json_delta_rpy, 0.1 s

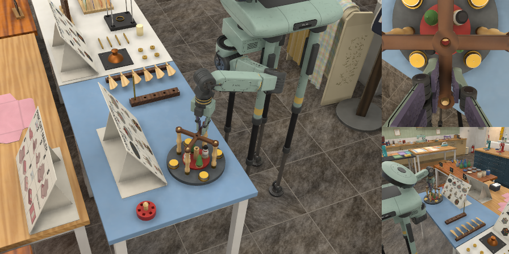R 533 381 172, 0 0 -100, 65 -76 0, 15. Base. Camera 1093 1553 1430, -29 -66 -70, -93 38 2

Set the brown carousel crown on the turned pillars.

{"arm": {"grip": 0.34}}
